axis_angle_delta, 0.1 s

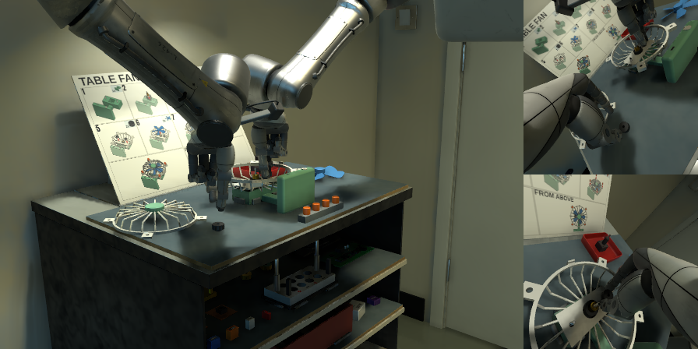R 631 -63 61, 0 0 -100, 59 -81 0, 7, tips 16 33 134, 17 65 135, 7 49 68, -11 46 60. L 519 146 68, 0 0 -100, -95 30 0, 19, tips 14 -26 134, 16 -75 135, 7 -46 80, -11 -44 71. Camera -245 675 346, 75 -62 -25, -64 -77 -2

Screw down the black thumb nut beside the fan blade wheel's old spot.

right position: 0.1 0.1 0.1; rotation: -0.01 -0.07 1.00 6.5; gripper: 0.7; thumb: 0.0 -0.1 0.0; index: -0.1 0.0 0.0; middle: 0.0 -0.1 0.2; ring: 0.0 0.0 0.0
left position: 0.0 0.0 0.0; gripper: 1.9; thumb: 0.0 0.1 0.0; index: 0.0 0.1 0.0; middle: 0.0 0.0 0.0; ring: 0.0 0.0 0.0
